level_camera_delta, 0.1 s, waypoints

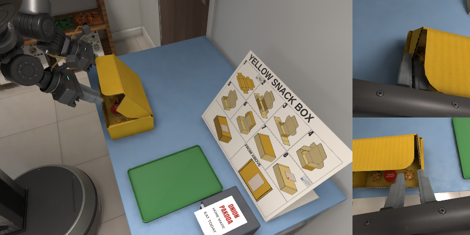R -239 528 517, 58 75 30, 48 -2 -88, 22. L -253 584 730, 68 69 22, 30 1 -95, 2. Base. Camera 1528, 0 77 64, 100 0 0

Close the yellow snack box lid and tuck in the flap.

R491489507495482509500 L501501500499500500498 B501500500
